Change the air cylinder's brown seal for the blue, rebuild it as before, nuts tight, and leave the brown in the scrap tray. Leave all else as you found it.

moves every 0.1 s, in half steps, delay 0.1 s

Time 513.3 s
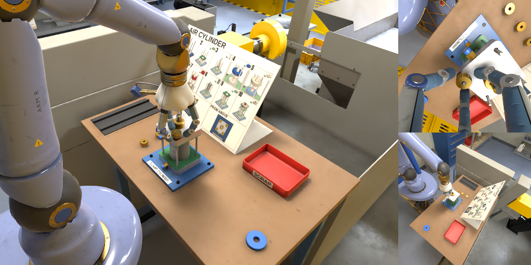C539 R489621393500600500557500582036t500474646i522513647m478513647e444523335

Rt500502500i498498500m502499500
Rt500505500i495497500m504497500
Rm504497500
Rt500505500i496498500m504497500
Rt500508497i489494495m511494495
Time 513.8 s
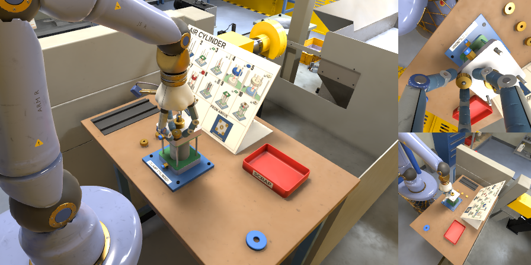C539 R489621393500600500556500583027t500479647i518511647m481511647e444523335

Rt500516492i480488488m521488488
R500500500500496500500t500511495i487492493m515491492
R500498500500466500500t500509496i489494494m513492493
R500498500500430500500t500511495i488493493m515491492
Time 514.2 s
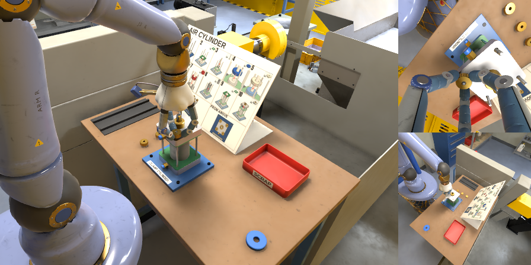C539 R489622393500600500552500585021t500481646i514508645m483510646e444523335

R500498500500410500500t500512494i486492492m517490490
R500498500500406500500t500514493i484491491m519489489
R500500500500408500500t500515492i483490489m520488488
R502500500500414500500t500516492i482490489m521487488
